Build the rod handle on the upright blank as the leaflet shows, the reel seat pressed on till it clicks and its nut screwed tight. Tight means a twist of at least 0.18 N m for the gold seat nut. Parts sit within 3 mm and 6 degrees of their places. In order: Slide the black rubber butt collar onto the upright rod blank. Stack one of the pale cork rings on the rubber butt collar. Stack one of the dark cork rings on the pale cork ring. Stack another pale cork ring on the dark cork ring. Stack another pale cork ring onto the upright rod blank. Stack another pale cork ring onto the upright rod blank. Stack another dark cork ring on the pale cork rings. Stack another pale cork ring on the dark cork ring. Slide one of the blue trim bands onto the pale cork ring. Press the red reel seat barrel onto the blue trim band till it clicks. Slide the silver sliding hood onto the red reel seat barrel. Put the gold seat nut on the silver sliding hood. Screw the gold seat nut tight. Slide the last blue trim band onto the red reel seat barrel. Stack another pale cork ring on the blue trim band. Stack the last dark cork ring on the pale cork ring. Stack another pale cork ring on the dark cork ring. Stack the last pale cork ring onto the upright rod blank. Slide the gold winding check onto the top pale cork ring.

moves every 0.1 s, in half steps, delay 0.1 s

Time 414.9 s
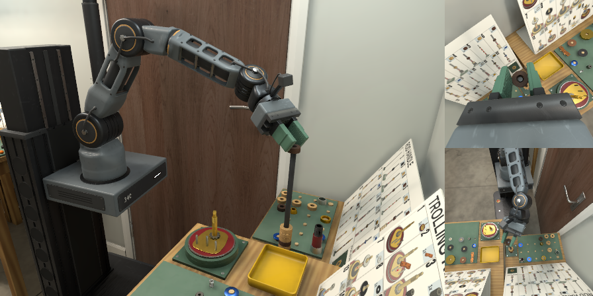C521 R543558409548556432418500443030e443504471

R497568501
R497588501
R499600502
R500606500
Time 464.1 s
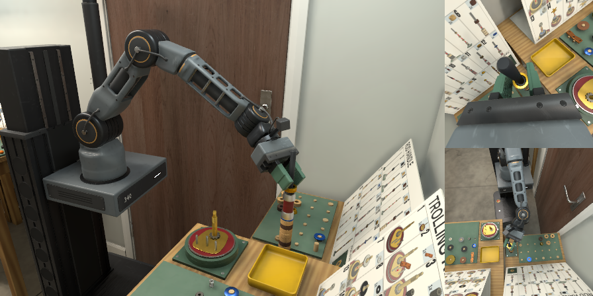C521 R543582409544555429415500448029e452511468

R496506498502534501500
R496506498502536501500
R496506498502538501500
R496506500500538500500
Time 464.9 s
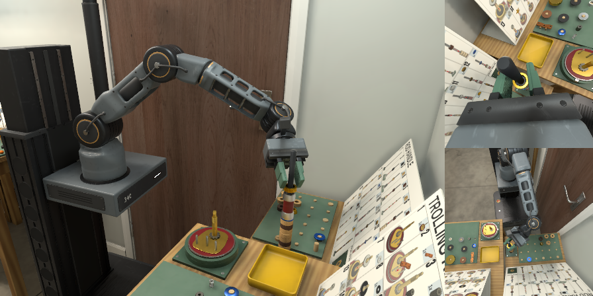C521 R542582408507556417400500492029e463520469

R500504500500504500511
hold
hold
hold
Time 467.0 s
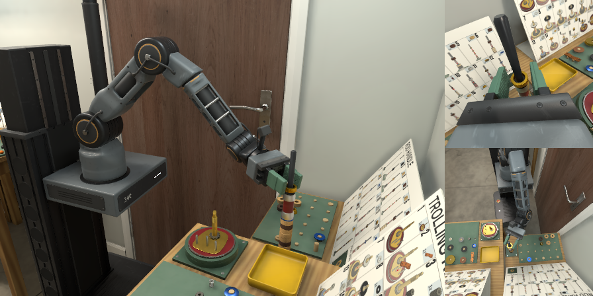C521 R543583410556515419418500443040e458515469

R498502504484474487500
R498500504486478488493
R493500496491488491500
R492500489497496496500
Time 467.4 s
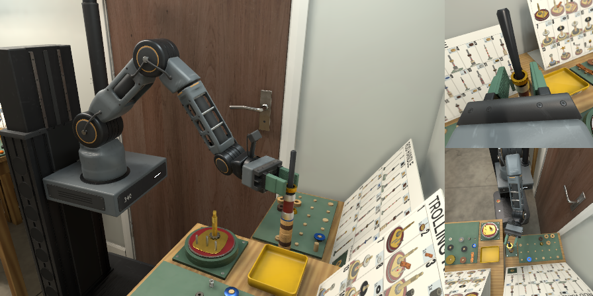C521 R542583411570501429429500430040e458516465

R504498479
R519500471
R524500461
R527500464
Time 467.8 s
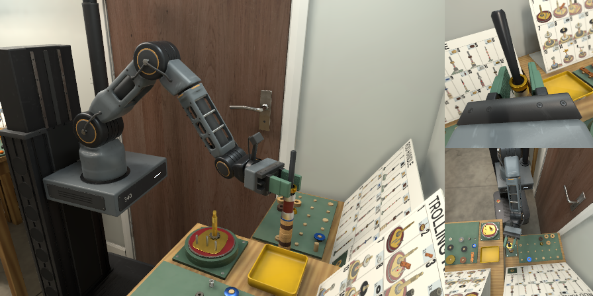C521 R545583408571500430430500429035e458518463

R524498483
R520498505
R504498524
R486502533
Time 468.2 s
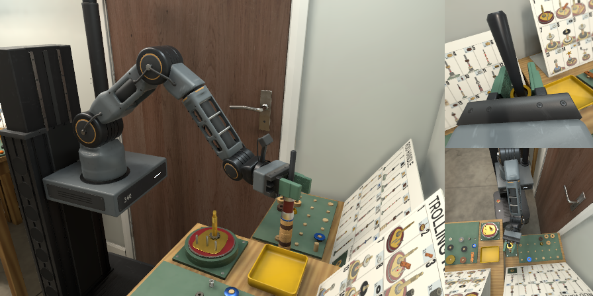C521 R549583405570500429429500430034e460521462

R476502539
R474500538
R475500519
R480500495500498500500
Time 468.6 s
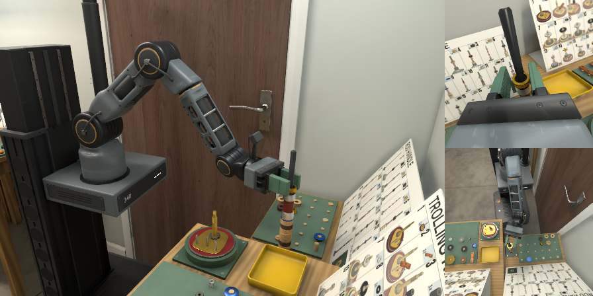C521 R543583411570500429429500430034e459518465

R498500477
R516500468
R525500459500502500500
R527500464
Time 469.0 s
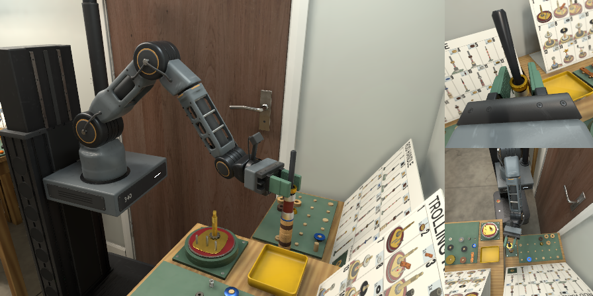C521 R545583408572500430430500428034e458518463

R524500483
R520500505500502500500
R502498523
R486498533
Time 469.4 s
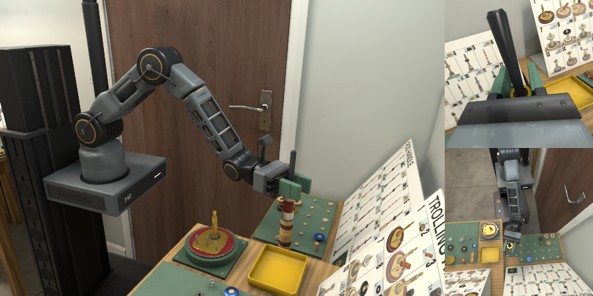C521 R549583405570500429429500430034e461521462

R474498538
R473498536
R476500517
R480500495
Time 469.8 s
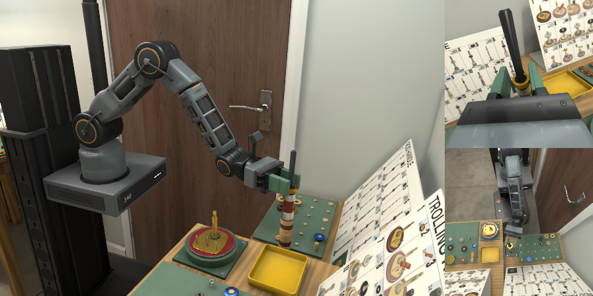C521 R543583411570500429429500430034e458518465

R498500477
R516500468
R525500459
R527500464
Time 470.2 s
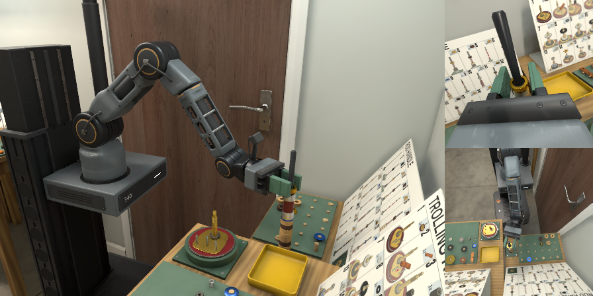C521 R545583408571500430430500429034e458518463

R524500483
R519500507
R502500523
R484498532
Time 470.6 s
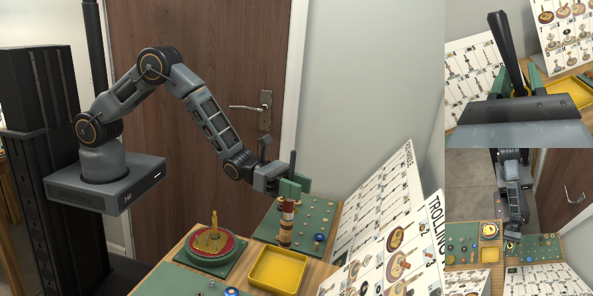C521 R549583405570500429429500430034e460521462

R474500538
R475500537
R476502517
R480502495
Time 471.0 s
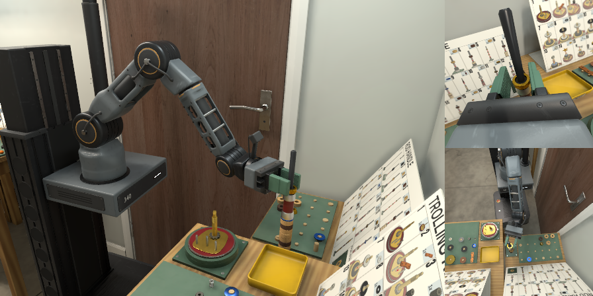C521 R543583411570500429429500430034e459518465

R497502479
R517502470
R526502462
R526500466
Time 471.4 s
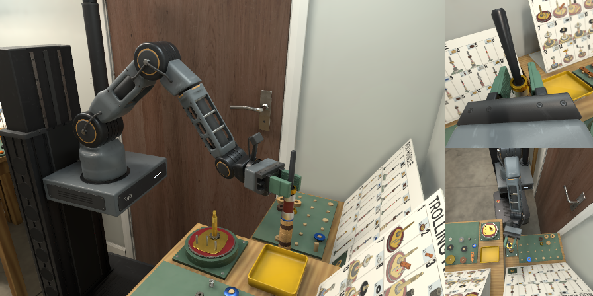C521 R545584408571500430430500429034e458518463

R523500485
R520500505
R504500524
R486500533
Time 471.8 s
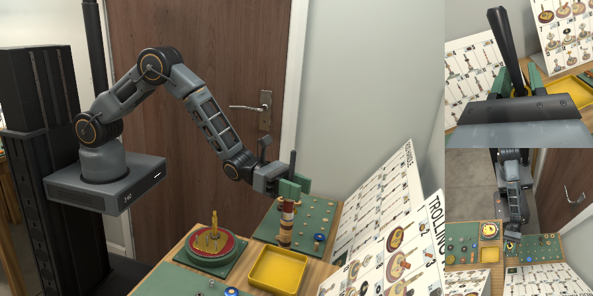C521 R549584405570500429429500430035e461521462

R476500539
R475500537
R478498518
R482496496
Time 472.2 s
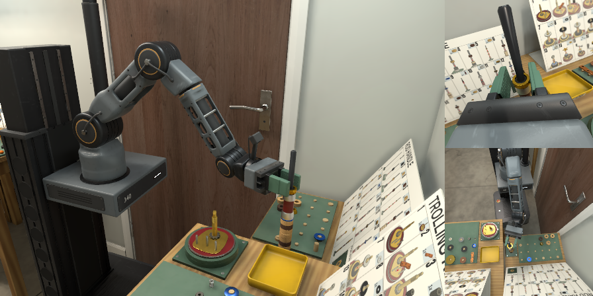C521 R543584411570500429429500430034e459518465

R498498477
R514500467
R524500461
R526500466
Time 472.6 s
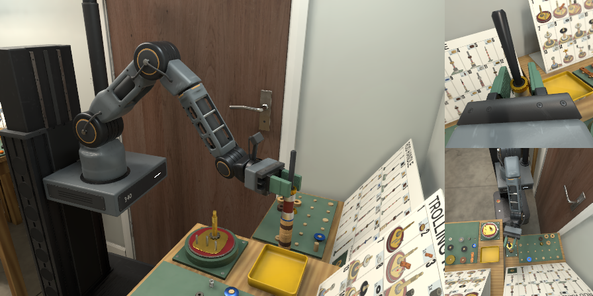C521 R545583408571500430430500429034e458518463

R525500486
R521500508
R504500524
R485500535
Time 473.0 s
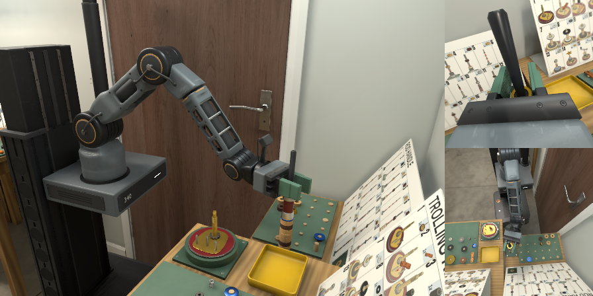C521 R549583405570500429429500430035e461521462

R474500538
R473500536
R480498521
R488498505
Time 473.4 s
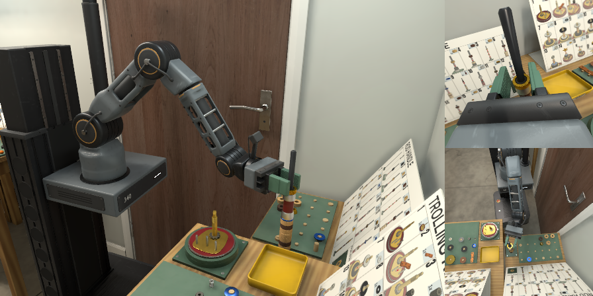C521 R543583411570500429429500430034e459518465

hold
R498500499
R498500499
R497500496
hold
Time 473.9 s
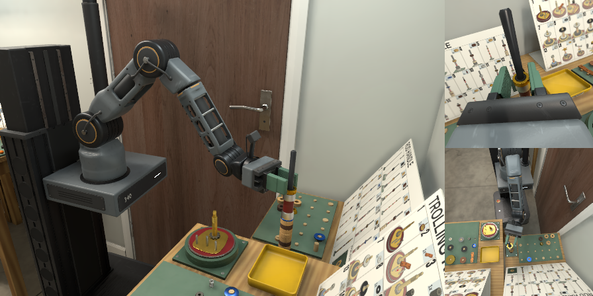C521 R542583411571500429429500429033e458517465

hold
R496500496
R492500489
R504500479
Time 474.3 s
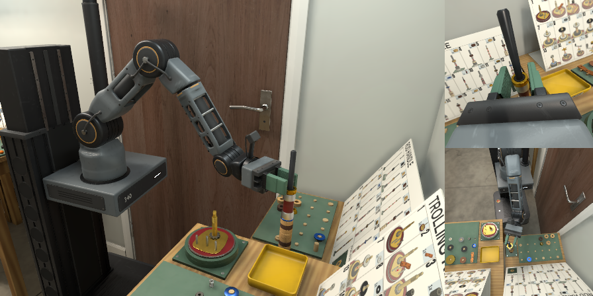C521 R542583411571500429429500429033e458517465

R518500469
R526500462
R526500466
R524500483
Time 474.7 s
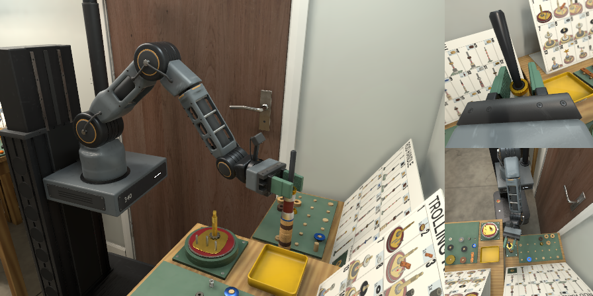C521 R545583407571500430430500429035e459519462

R520500505
R504500524
R487500531
R479500538
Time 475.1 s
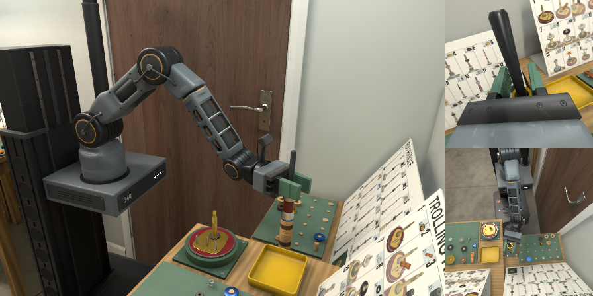C521 R548583406570500429429500430034e460520462

R477500538
R477500520
R482498496
R498498477
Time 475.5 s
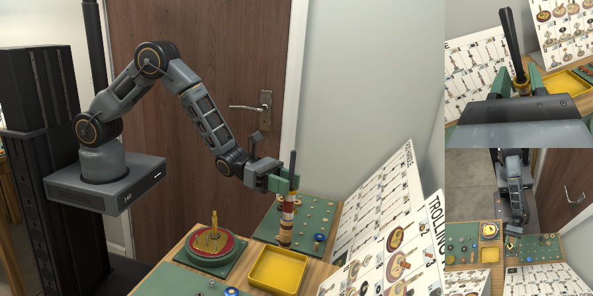C521 R543583411570500429429500430033e458517465

R514500467
R526502462
R527502464
R524500483
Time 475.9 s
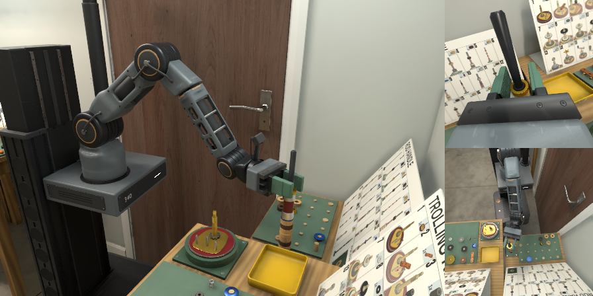C521 R546583406571500430430500429034e459519462

R517500506
R501500525
R483500534
R474500538
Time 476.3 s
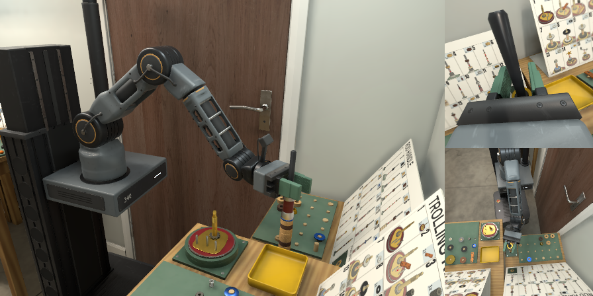C521 R548583405570500429429500430034e460521462

R473500536
R476500517
R479500496
R497500479
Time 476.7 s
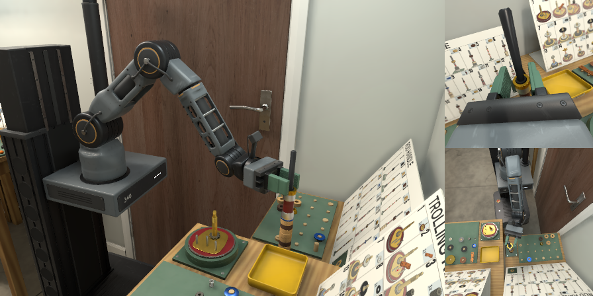C521 R543583411571500429429500429033e458517465

R516502468
R524502461
R527502464
R526500484
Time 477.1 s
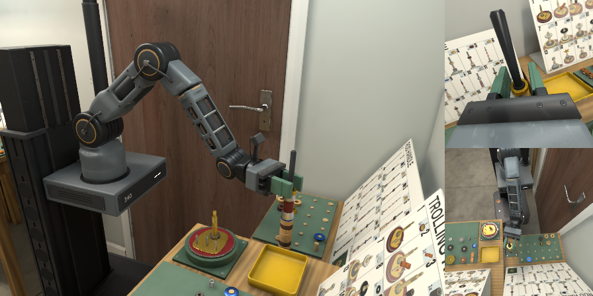C521 R545583407571500430430500429034e459519462

R520500505
R504498524
R486498533
R477498538
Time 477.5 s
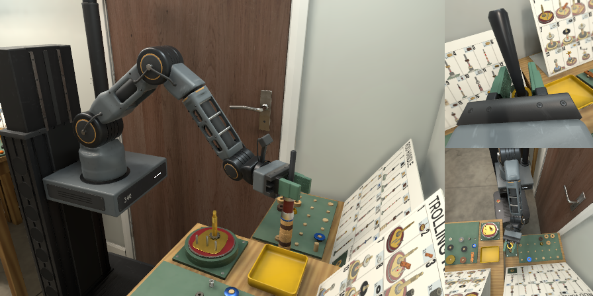C521 R548583406570500429429500430034e460520462

R474500538
R475500519
R479500496
R497500479
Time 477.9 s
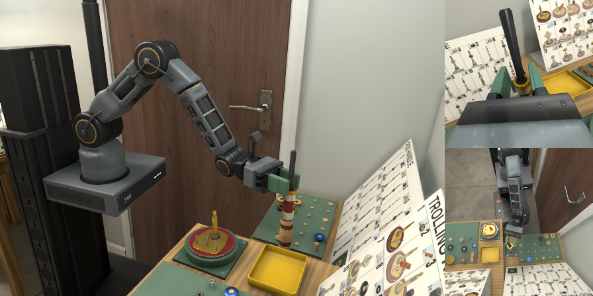C521 R543583411570500429429500430033e458517465

R515502470
R523502462
R524502465500502500540
R516506477501502503540
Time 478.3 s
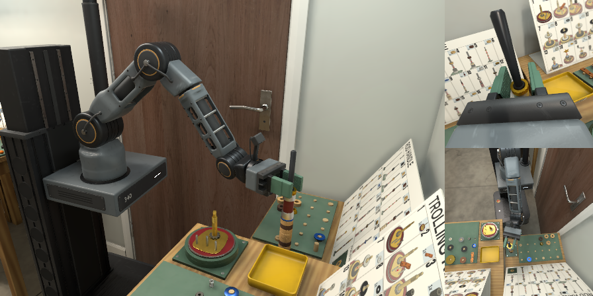C521 R545583407571500430430500429034e459519463

R510512489503502504540
R504524502506500505540
R499538506511500510540
R494548499512500513532
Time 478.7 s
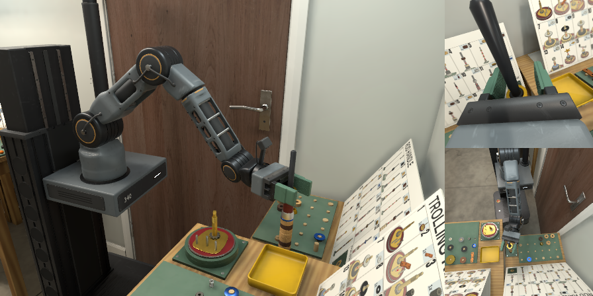C521 R548586404570503429429500430057e460521461

R488548492513498513500
R483536485512498513500
R481520479509500509500
R488510479
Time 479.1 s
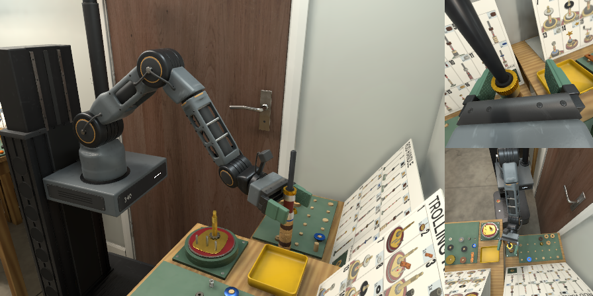C521 R545595402570516430429500429089e461522459

R499504479503500504500
R512502481503500504500
R516500481
R522500473504502502500
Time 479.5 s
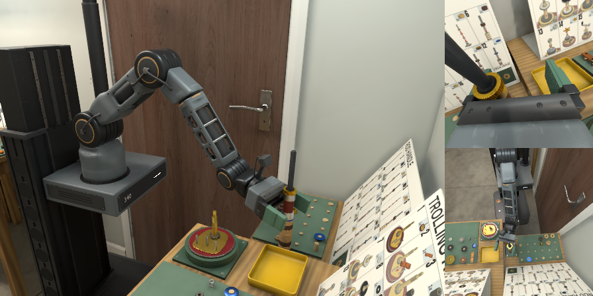C521 R544597399569520431430500429089e460523458

R524502470504502504468
R524502470
R524502470
R522502469
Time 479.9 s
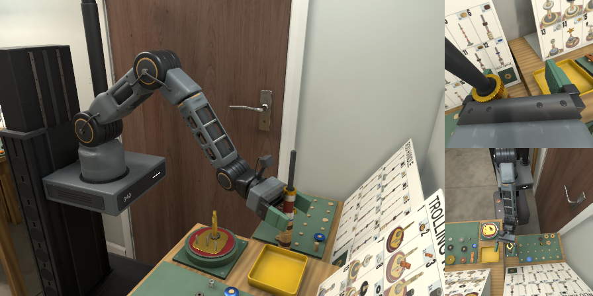C521 R545597399572520433432500427089e460523457

R521502468504510504465
R518502469
R517504466505512507469
R517504466
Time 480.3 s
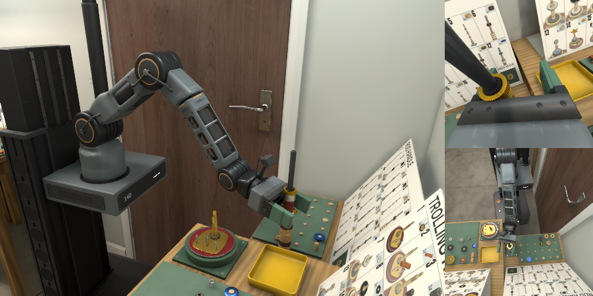C521 R546597400573519434433501426069e461524457

R519502467505510507469
R520502470
R520502470505508507465
R521504470
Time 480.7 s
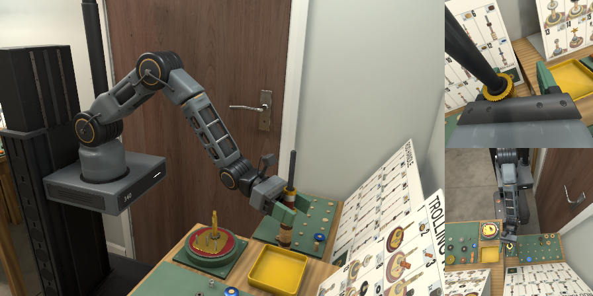C521 R547597401572519433432501427059e461524458

R520504470505508507465
R518504469
R520504470
hold
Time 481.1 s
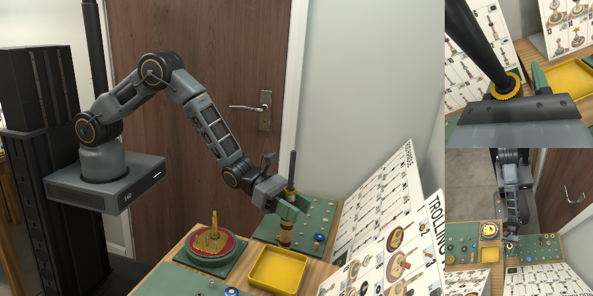C521 R548597402571519432431501428043e462524459

hold
hold
hold
hold
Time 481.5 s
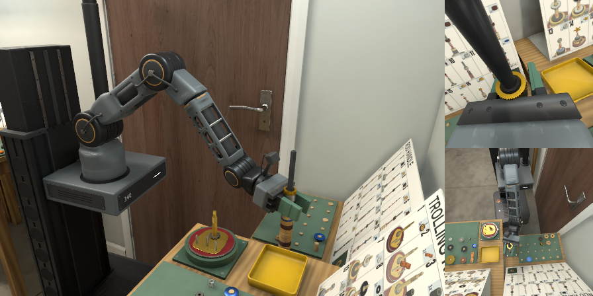C521 R549597403570518432430501428033e463525459

hold
hold
hold
hold
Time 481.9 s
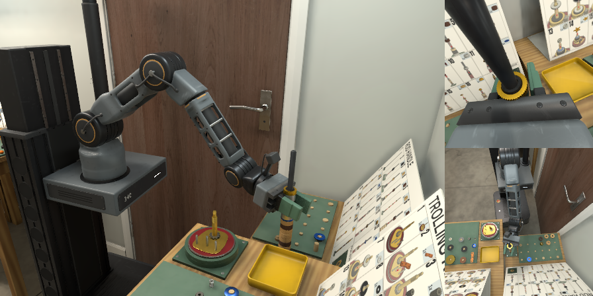C521 R549597403570519431430500429031e463525459

hold
hold
hold
R511504461
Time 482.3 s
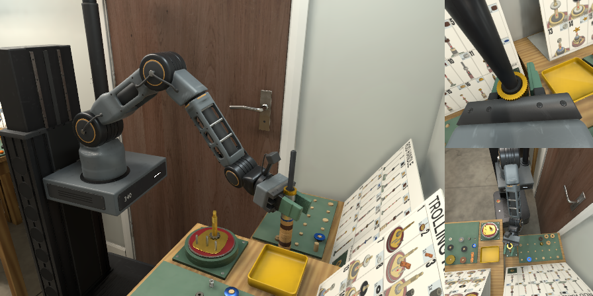C521 R549597403570519431430500429030e463525460

hold
hold
hold
hold
hold
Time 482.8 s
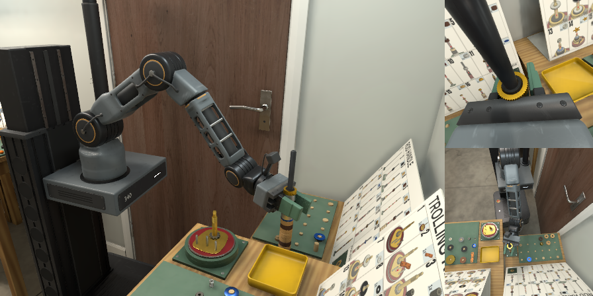C521 R549597403570519431430500429030e463525460

hold
hold
hold
hold
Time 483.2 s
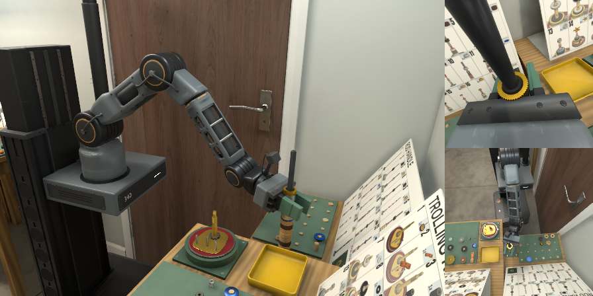C521 R550597403570519431430500429029e463525460

hold
R510504471504502504500
R508504484504502504517
R504502493503500504500
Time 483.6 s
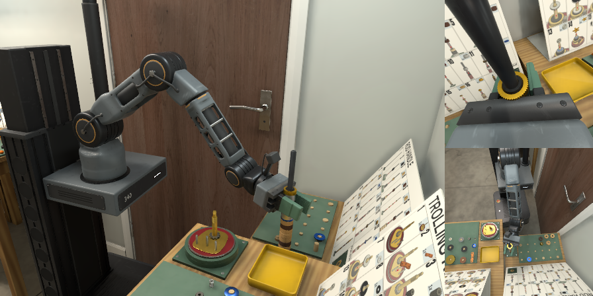C521 R549596403569518430429500430029e463525460

R496502503
R487502512
R478502522504500504500
R471500535
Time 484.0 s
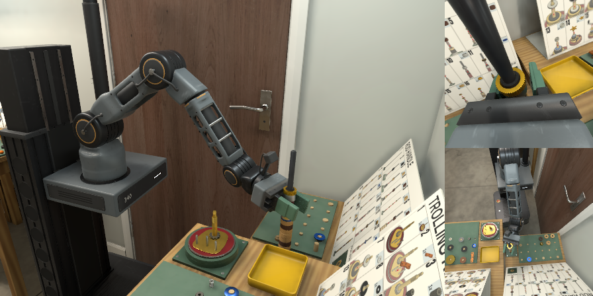C521 R547597404569519430428500430042e462523460

R462504546503498504500
R447508556
R438510565502500501495
R455518567504500504500
